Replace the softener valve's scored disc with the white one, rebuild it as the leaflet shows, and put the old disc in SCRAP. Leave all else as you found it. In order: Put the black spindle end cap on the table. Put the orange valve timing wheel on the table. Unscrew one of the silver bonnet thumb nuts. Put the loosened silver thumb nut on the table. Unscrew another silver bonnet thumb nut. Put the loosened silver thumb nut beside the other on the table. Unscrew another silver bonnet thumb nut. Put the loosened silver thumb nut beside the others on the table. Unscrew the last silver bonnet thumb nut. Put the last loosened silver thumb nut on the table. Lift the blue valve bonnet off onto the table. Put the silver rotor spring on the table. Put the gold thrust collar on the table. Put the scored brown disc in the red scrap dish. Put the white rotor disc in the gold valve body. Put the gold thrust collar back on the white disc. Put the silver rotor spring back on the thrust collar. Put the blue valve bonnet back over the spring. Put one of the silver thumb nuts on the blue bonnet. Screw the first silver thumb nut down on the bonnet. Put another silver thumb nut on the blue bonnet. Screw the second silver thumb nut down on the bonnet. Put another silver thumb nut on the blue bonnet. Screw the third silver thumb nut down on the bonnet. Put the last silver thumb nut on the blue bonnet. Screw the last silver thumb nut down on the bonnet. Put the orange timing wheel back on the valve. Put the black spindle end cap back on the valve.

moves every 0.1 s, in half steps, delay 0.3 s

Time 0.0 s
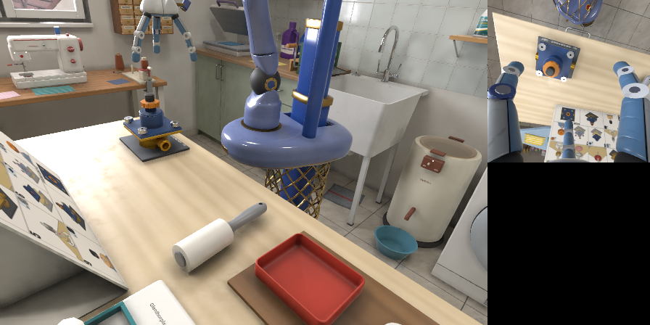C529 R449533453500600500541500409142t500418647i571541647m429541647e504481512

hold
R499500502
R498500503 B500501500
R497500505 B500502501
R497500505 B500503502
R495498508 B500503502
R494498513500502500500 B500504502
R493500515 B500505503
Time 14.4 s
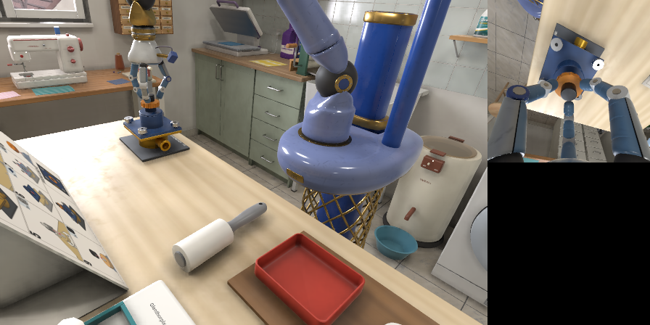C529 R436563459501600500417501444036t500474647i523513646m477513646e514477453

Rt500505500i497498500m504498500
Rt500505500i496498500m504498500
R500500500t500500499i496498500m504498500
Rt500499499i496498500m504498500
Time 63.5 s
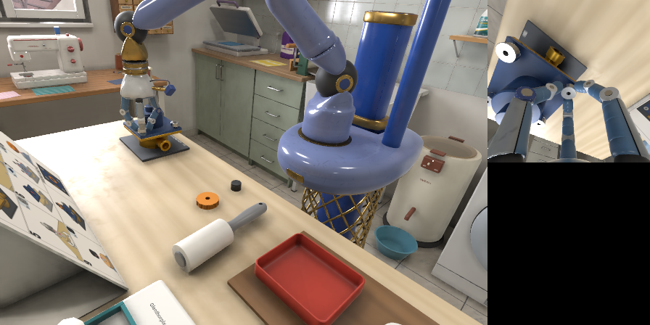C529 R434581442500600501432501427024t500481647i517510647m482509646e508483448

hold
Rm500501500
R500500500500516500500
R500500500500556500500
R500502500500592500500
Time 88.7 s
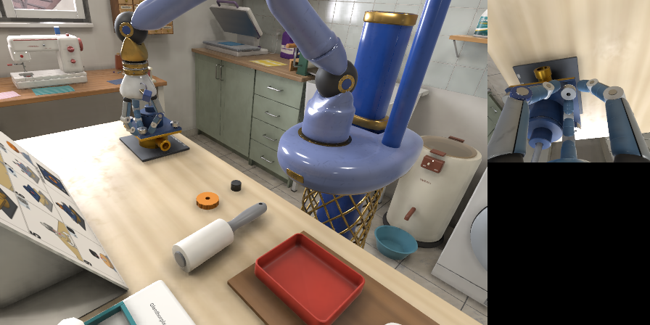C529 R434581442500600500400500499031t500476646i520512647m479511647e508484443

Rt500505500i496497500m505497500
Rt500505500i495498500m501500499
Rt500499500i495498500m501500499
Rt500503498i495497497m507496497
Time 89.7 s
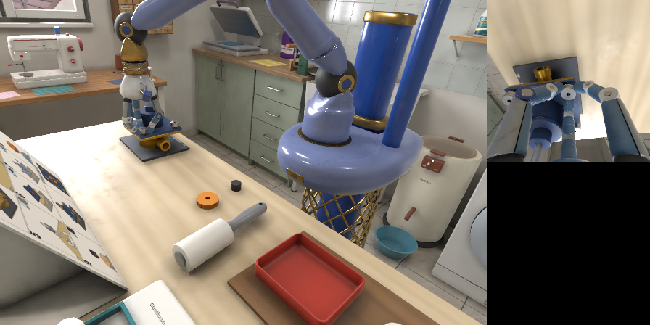C529 R434581442500600500400500495020t500482646i515509646m484509647e508484444

R500496500500424500500t500510496i488492494m514492493
R500496500500470500500t500511495i488491493m515492492
hold
hold
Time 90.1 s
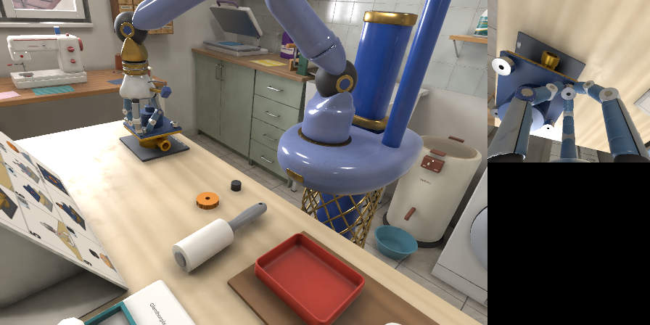C529 R434581442501600500429501429019t500482646i515509646m484508647e507483449

Rm514493493
hold
hold
Rt500507497i492495496m509496496
Rt500501499i499499499m502499499
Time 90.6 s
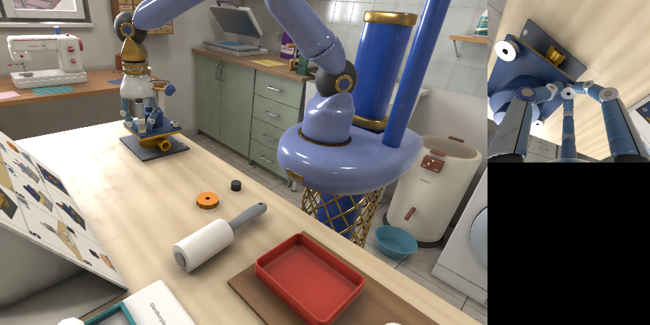C529 R434581442501600500433501425020t500482646i515509646m484508647e507483449

Rt500499500i501500500m499500500
Rt500499500i501501500m499501500
Rt500498500i502501500m498501500
Rt500498500i502501500
Rt500496500i503502500m497502500
Rt500498500m497502500
Rt500498500i502501500
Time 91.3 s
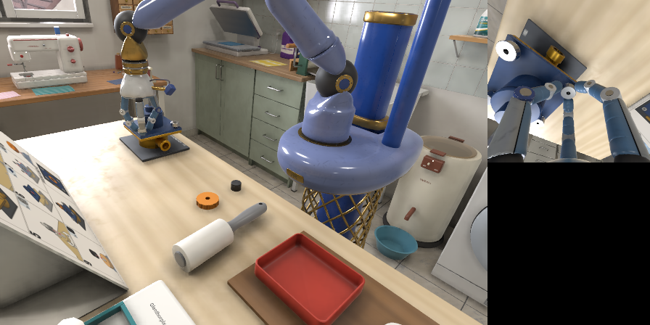C529 R434581441500600500433501425025t500479647i517510647m482509647e507483449

hold
R500500500500518500500i501500500
R500500500500560500500
R500502500500594500500
R502502501500610500500
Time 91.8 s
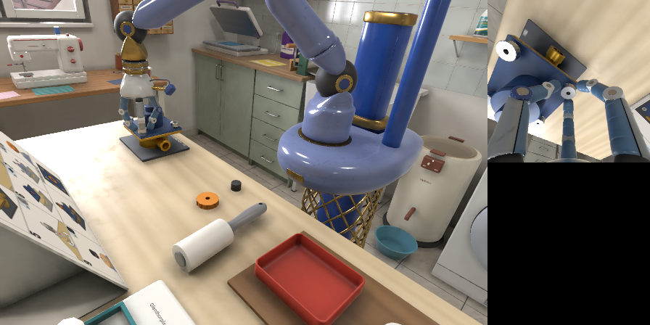C529 R434581442501600500430501429031t500476647i520512647m479511647e507483449

R502502501500596500500
R500500500500552500500
hold
hold
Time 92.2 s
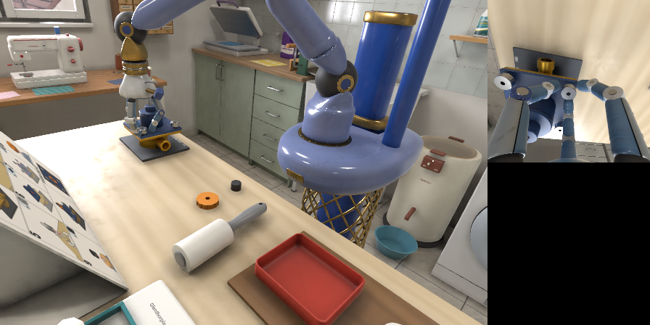C529 R434581442501600500401501485031t500476647i520512647m479511647e508484444

R500500500500500500500t500502500i498499500m503499500
Rt500505500i495497500m506497500
Rt500505500
Rt500505500i495497500m506497500
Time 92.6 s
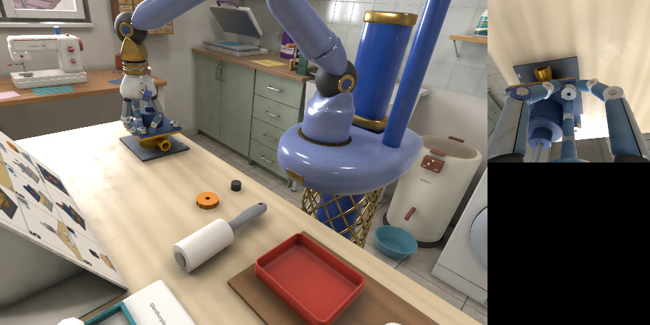C529 R434581442501600500400501499031t500476647i520512647m480511647e508484443

Rt500505500i495497500m501499499
Rt500502499i497499499m504498498
Rt500505497i492496496m510494495
Rt500508496i490494494m513492494
R500498500500496500500
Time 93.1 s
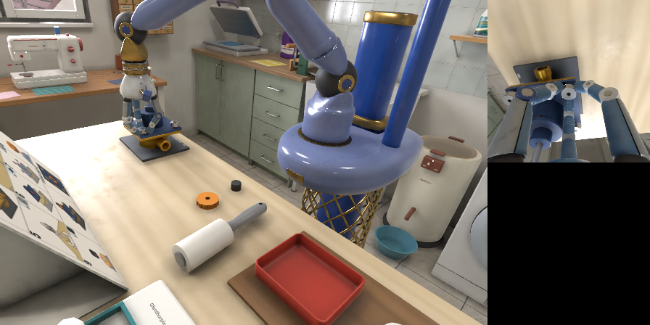C529 R434581442501600500400501499021t500482647i515509647m484509647e508484443

R502498501500462500500t500507497m512493494
R502496501500420500500
R502496501500396500500t500508497
R500496500500392500500t500509496i489493494m514492493
R500494500500424500500t500510496i488492493m515492492
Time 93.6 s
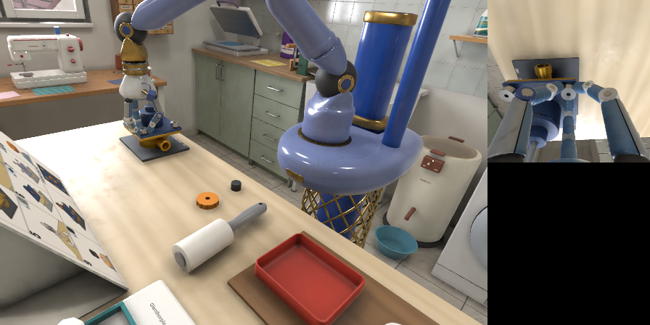C529 R434581442501600500405501470020t500482646i515509647m484509647e508483445

R500496500500468500500t500510495i487492492m516491491
R500496500
Rm515491492
Ri487493493
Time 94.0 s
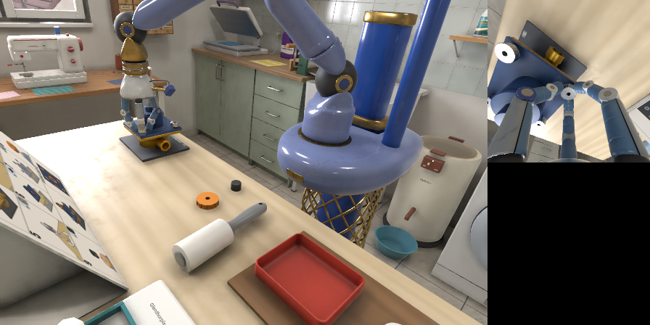C529 R434581441501600500434501425019t500482646i515508646m485509647e507483449

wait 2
Rt500506497i492495496m509495495
Rt500501499i499499499m502499499
Rt500499500i501500500m499500500
Rt500499500i501501500m499501500
Rt500498500i501501500m498501500
Rt500498500i502501500m498501500
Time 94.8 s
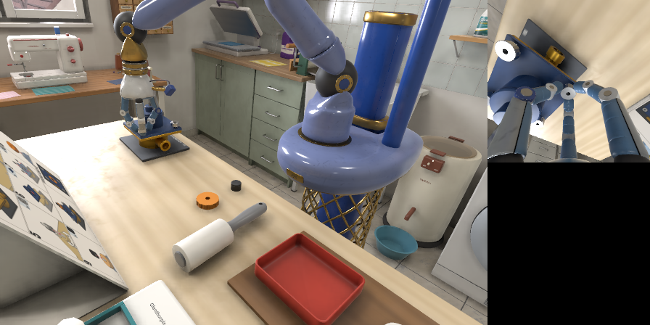C529 R434581442501600500434501425022t500480647i516509647m484509647e507483449

Rt500496500i504502500m496502500
Rt500497500
Rm498501499
Ri501501500m499501499
R502500501500518500500
